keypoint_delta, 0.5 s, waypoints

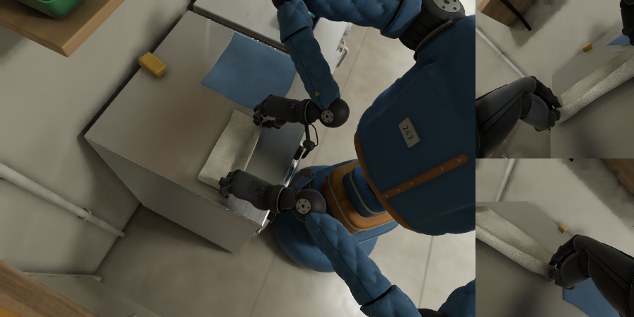R 142 725 427, -23 97 12, -85 -26 46, 0, tips 17 42 121, 25 59 124, 6 57 125, -13 53 121. L 56 725 227, -35 93 14, 85 37 -36, 0, tips 17 -43 120, 25 -59 124, 6 -59 124, -13 -53 121. Camera 1618, 9 92 39, 100 -9 0

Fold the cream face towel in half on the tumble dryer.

R525516486498500503498499503t504524488i499485494m500489495r500501500 L524516487505503500497499504t504478489i498518493m500508496r500500500
